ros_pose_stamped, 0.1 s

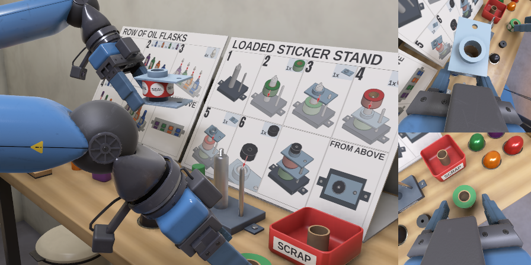R 536 -229 49, 66 -1 -75, -3 -100 0, 76. L 527 161 163, 45 -49 -74, -74 -67 0, 57. Camera 332 -673 357, 33 90 -29, 94 -34 0
right_pose: {position: {x: 0.5356, y: -0.2287, z: 0.0492}, orientation: {x: 0.936, y: -0.013, z: 0.352, w: 0.003}}
right_gripper: {position: 0.0759}
left_pose: {position: {x: 0.5273, y: 0.1611, z: 0.1626}, orientation: {x: 0.855, y: -0.376, z: 0.327, w: 0.145}}
left_gripper: {position: 0.0574}

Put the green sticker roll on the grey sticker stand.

right_pose: {position: {x: 0.5514, y: -0.2297, z: 0.0315}, orientation: {x: 0.936, y: -0.013, z: 0.352, w: 0.003}}
left_pose: {position: {x: 0.5274, y: 0.1610, z: 0.1628}, orientation: {x: 0.854, y: -0.376, z: 0.328, w: 0.145}}
left_gripper: {position: 0.0492}
